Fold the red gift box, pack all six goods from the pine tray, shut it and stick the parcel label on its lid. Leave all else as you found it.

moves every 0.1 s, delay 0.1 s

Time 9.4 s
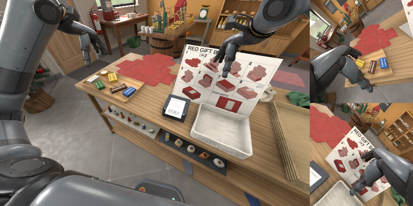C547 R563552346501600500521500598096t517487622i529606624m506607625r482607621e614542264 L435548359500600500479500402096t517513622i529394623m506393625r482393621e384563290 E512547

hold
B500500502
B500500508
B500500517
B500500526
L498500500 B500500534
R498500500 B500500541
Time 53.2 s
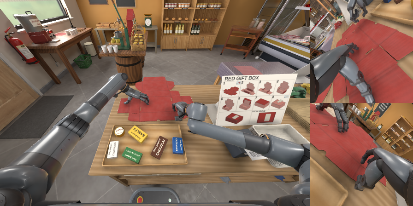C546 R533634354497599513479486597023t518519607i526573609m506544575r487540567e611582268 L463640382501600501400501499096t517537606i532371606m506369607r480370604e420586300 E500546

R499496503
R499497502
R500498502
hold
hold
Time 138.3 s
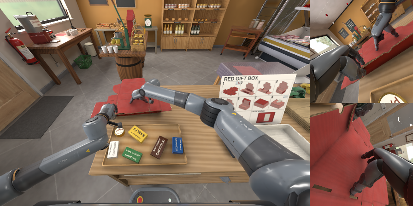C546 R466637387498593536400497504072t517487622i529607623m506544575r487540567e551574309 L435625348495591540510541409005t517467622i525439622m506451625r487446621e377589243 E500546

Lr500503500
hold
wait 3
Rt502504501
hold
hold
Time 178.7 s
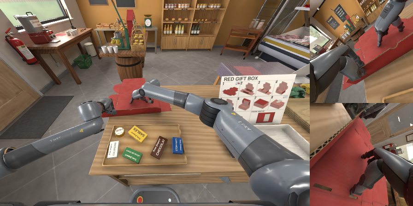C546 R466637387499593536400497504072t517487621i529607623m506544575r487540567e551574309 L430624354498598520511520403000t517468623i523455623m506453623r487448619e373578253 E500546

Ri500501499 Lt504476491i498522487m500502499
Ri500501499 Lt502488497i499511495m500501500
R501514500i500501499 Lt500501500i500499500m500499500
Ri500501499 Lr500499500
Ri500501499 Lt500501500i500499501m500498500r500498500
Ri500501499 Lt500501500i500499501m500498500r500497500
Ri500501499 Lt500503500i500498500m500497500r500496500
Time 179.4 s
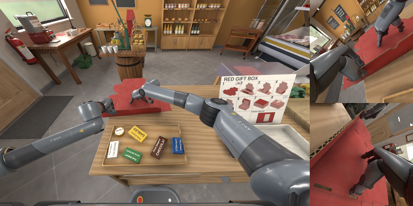C546 R466637387499593536400497504072t517487621i529607623m506544575r487540567e551574309 L430624354498598520510520403001t517470623i523453624m506451624r487447619e373578253 E500546

Ri500501499 Lt500509500i501485500m500486500r499489501
Ri500501499 Lt500514500i502478501m500480501r499489501
Ri500501499 Lt500516500i502477501m500478501r499486502
Ri500501499 Lt500512501i502481501m500483501r499484501
Ri500501499 Lt500505500i501489500
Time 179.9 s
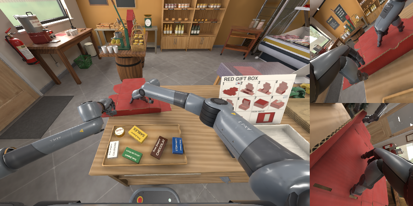C546 R466637387499593536400497504072t517487621i529607623m506544575r487540567e551574309 L430625354498598520510520403035t517483623i525433625m506432624r486434620e373578253 E500546

Ri500501499 Lt500500501
Ri500501499 Lt500497500
Ri500501499 Lt500496500
Ri500501499
Ri500501499
Ri500501499 L500501502500500500500
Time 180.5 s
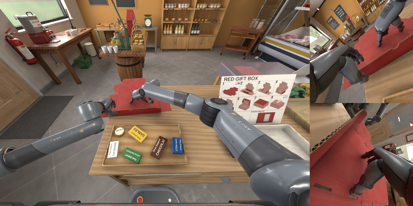C546 R466637387499593536400497504072t517487621i529607623m506544575r487540567e551574309 L430625354498598520510520403047t517485624i526422625m506422625r485422621e373578253 E500546

Ri500501499 L500499501501500500500
Ri500501499 L500496501
Ri500501499 L499492502501500500500
Ri500501499 L499490502
Ri500501499 L500489502501500500500
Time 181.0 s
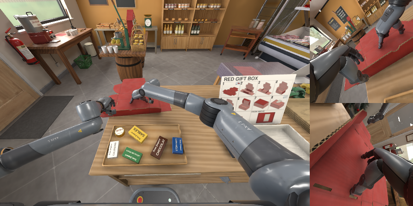C546 R466637387499593536400497504072t517487621i529607623m506544575r487540567e551574309 L430621354498597522510522403046t517485624i526422625m506422625r485422621e373577252 E500546

Ri500501499 L500489503502500500500
Ri500501499 L499489503
Ri500501499 L499490503501500501500
Ri500501499 L500490503
Ri500501499 L500492503501500500500
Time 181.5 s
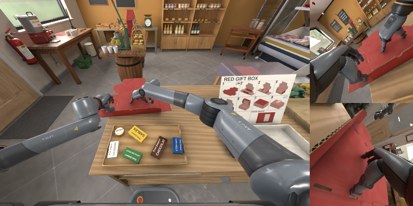C546 R466637387499593536400497504072t517487621i529607623m506544575r487540567e551574309 L430614354497597525510525404046t517485624i526422625m506422625r485422621e372574252 E500546

Ri500501499 L499495503
Ri500501499 L499498502
Ri500501499
Ri500501499 L499501503500500500500
Ri500501499 L499502503
Ri500501499
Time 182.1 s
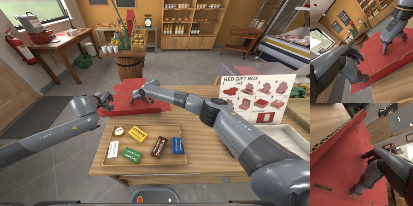C546 R466637387499593536400497504072t517487621i529607623m506544575r487540567e551574309 L430612354497596526510526404046t517485624i526422625m506422625r485422621e372572252 E500546

Ri500501499
Ri500501499
Rt504504501i500501499
Ri500501499
Ri500501499
Ri500501499
Ri500501499
Ri500501499
Ri500501499
Ri500501499
Ri500501499
hold
L499502502t500502500i500498500m500498500r500498500
L496503498t500508500i501492500m500492500r499492500
L493504494t500511500i501489500m500489500r499489500
L490506489499500500500m500491500
L487507486498500500500t500505500e493478482
Ri500502499 L485507485
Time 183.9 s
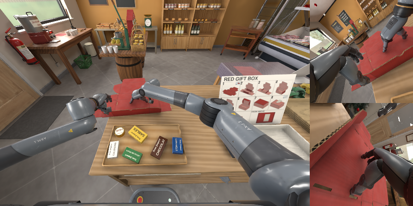C546 R466637387499593536400497504072t517487621i529607623m506544575r487540567e551574309 L427613351497597526510526404066t517494624i527412625m506412625r484412621e370569248 E500546

L484507486498500499500
L485508486
L485508487498500500500
L485507486497500500500
L487507486
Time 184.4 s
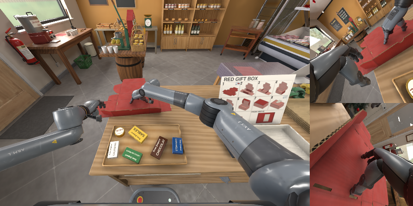C546 R466637387499593536400497504072t517487621i529608623m506544575r487540567e551574309 L419616342498597523510524403069t517496624i527411625m506410625r484411621e368556237 E500546

L491513492e501493492
Ri500501499 L494519499
Ri500501499 L496522504
Ri500501499 L497523507499500500500
Ri500501499 L499517511
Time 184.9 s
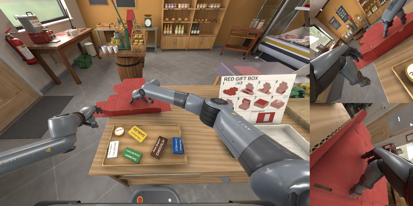C546 R466637387499593536400497504072t517487621i529608623m506544575r487540567e551574309 L414623337498598522510522403069t517496624i527411625m506410625r484411621e368554233 E500546

Ri500501499 L501510516
Rt505504501i500501499 L503504520
Ri500501499 L505500523
Ri500501499 L509498523
Ri500501499 L514498520
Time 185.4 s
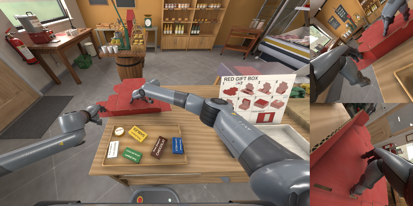C546 R466637387499593536400497504072t517487621i529608623m506544575r487540567e551574309 L416627345498598521510521403069t517496624i527411625m506410625r484411621e369565240 E500546

Ri500501499 L516499516
Ri500501499 L516500513i500499500
Ri500501499 L514501509
Ri500501499 L511501506
Ri500501499 L506501504
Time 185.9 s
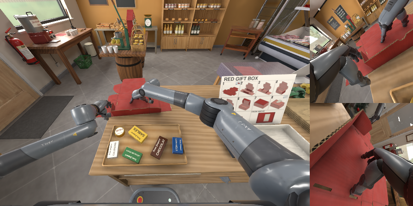C546 R466637387499593536400497504072t517487621i529608623m506544575r487540567e551574309 L424626352498598521510521403069t517496624i527411625m506410625r484411621e371575248 E500546

Ri500501499
Ri500501499
Ri500501499
Ri500501499
hold
Lt500497500i500504500m500504500r500504500
L503502503t500495500i500505500m500505500r500505500
L507502503m500505500r500505500
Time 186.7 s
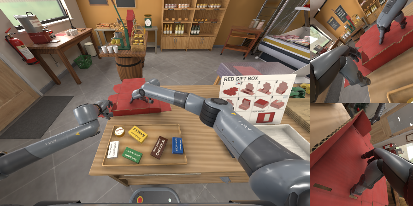C546 R466637387499593536400497504072t517487621i529608623m506544575r487540567e551574309 L426626353498598521510521403068t517496624i527411625m506411625r484411621e372576249 E500546

L510502502t500496500i500505500m500505500r500505500e503504506
L513502502t500496500i500505500m500505500r500505500e503505508
L514501503t500496500i500505500m500505500r500505500
L513501504t500496500i500499500m500505500r500505500
L512501504t500496500i500499500m500505500r500505500
